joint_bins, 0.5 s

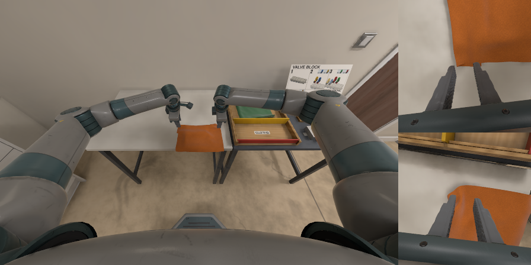R joints 77 26 -95 93 63 -79 -20, 677 -121 77, 24 -6 -97, -97 -2 -23, 34. L joints 68 28 -80 93 58 -83 -26, 683 125 77, 24 0 -97, -97 -1 -24, 34. Torso joints 798. Base. Head 0 52. Camera 132 0 687, 61 0 -79, 0 -100 0

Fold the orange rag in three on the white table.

128 128 128 129 127 128 128 123 128 129 128 129 128 128 128 124 128 128 128 128 128 128
